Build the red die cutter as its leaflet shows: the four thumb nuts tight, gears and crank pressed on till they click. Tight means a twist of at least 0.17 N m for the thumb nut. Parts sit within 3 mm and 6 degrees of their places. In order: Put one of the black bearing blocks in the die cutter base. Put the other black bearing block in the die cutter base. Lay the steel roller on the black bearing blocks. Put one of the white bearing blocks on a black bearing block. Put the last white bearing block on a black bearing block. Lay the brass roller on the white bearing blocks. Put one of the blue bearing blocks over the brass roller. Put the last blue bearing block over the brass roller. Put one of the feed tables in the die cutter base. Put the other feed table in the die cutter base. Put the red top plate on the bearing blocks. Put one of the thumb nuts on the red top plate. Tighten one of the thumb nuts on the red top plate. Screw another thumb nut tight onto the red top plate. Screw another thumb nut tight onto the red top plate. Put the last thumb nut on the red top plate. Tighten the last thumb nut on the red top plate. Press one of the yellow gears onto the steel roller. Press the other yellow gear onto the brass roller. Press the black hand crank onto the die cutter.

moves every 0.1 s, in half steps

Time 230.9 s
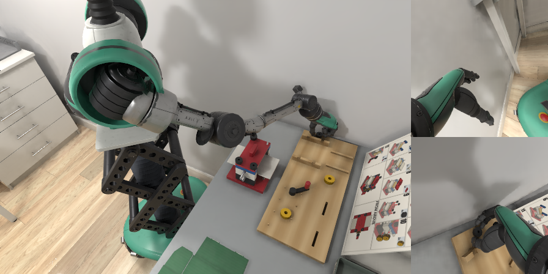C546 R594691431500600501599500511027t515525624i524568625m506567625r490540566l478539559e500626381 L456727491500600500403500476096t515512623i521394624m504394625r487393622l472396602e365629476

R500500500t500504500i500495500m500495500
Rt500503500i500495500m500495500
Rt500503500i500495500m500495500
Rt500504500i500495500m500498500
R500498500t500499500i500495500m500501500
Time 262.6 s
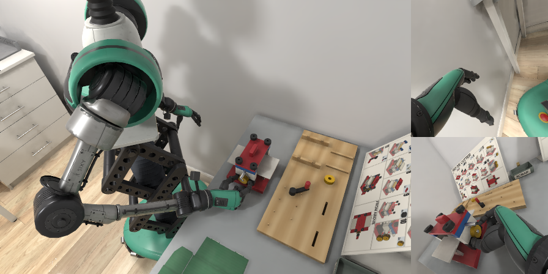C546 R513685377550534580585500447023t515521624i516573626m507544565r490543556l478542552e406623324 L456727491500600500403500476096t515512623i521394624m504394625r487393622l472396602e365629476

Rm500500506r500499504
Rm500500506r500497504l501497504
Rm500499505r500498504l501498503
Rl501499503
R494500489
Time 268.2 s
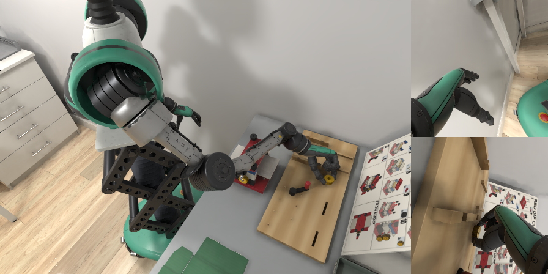C546 R587691380528565429593499536014t515525624i515564626m507543572r490540564l479539558e491633350 L456727491500600500403500476096t515512623i521394624m504394625r487393622l472396602e365629476

R499468498501502502500t502522494i503479493m500500497r500500497l500500497
R486454496507508505500m500500497r500500497
R471446492513514510500m500500497r500500497l500500498e498490468
R450446486524524517500m500500497r500500497l500501498e493492462
R434448478532534521500e486496460
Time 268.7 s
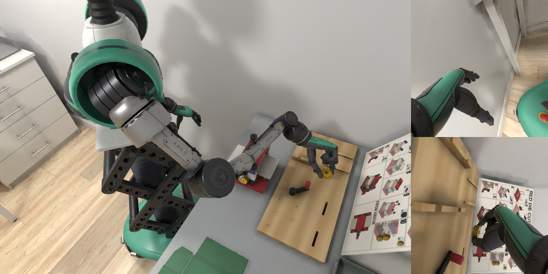C546 R580680379516574434596502526013t515525624i515564626m507544568r490540559l479540554e490632343 L456727491500600500403500476096t515512623i521394624m504394625r487393622l472396602e365629476

R423454474539538523500i504479493m500500497r500501498l500501498
R418460473543540525500
R415470473546542522500m500500497r499501498l500501498
R414478471546544520500
R414484469548544518500
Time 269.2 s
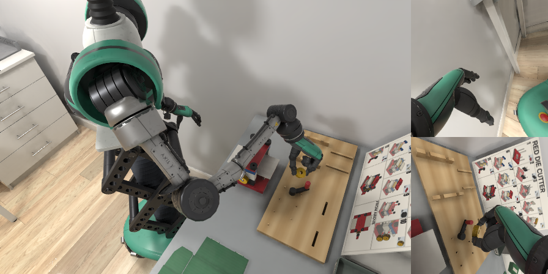C546 R557671373483594470598516494013t514526624i517564626m507544563r490541557l478541551e479633331 L456727491500600500403500476096t515512623i521394624m504394625r487393622l472396602e365629476

R414492471549544517500m500501499r500502499
R412498473550544514500
R411502474551544510500
R406508475552544507500
R405512476552544505500
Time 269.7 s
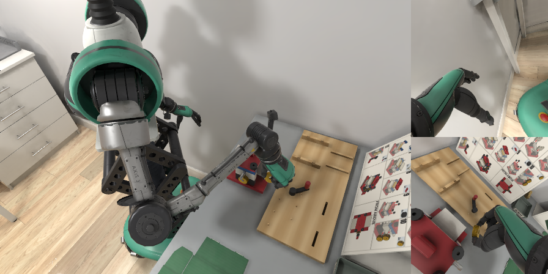C546 R532671369473593526589534469014t514526624i517564626m507545562r490543556l478542551e451636322 L456727491500600500403500476096t515512623i521394624m504394625r487393622l472396602e365629476

R407516476551544500500t504521494
R414520479547542498500
R425524486542536498500
R438524493535530496500
R458520498526524495500
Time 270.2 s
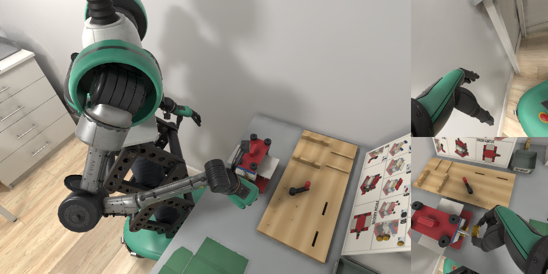C546 R511675367493573568576548456014t515525624i517564626m507545562r490543556l478542551e411634333 L456727491500600500403500476096t515512623i521394624m504394625r487393622l472396602e365629476

R474514505519516495500
R493508513512508499500
R505502519
R507500515
hold
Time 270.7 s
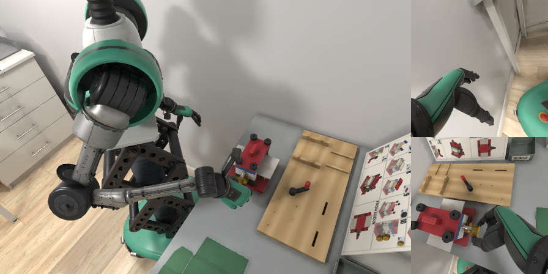C546 R509677370500566575574550455014t515525624i517564626m507545562r490543556l478542551e405634339 L456727491500600500403500476096t515512623i521394624m504394625r487393622l472396602e365629476

R500500500
hold
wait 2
R504498499498504501500
R506498498496506501500
R506500501496504501500
